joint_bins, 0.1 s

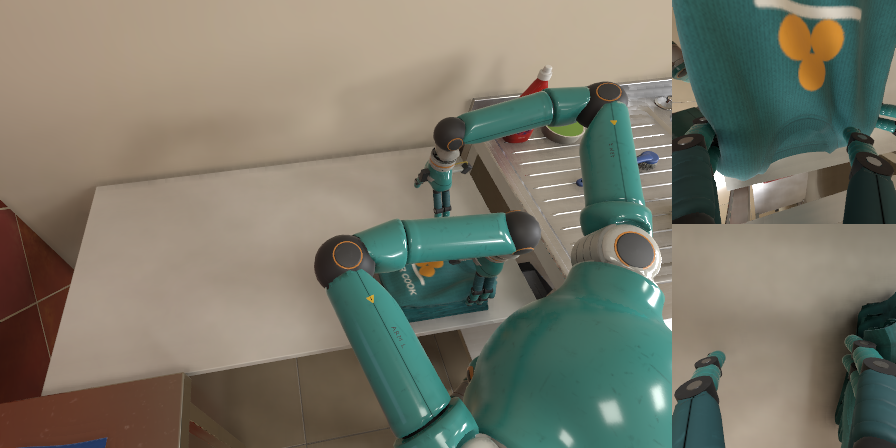R joints 131 87 -103 115 103 -76 -98, 475 -276 55, 1 0 -100, -87 49 -1, 126, tips 0 -75 146, 12 74 147, -12 74 146. L joints 132 17 -73 116 85 -87 -89, 289 -152 90, 22 -16 -96, 76 -59 27, 126, tips 0 75 145, 12 -73 147, -12 -73 147. Torso joints 355. Base. Camera 191 372 842, 42 -43 -80, -72 -70 0

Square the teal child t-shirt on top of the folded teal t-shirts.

128 128 128 128 128 128 128 255 128 128 128 128 128 128 128 128 128 129 128 129 132 129 127 132 253 128 128 128 128 128 128 128 128 128 128 128 128 128
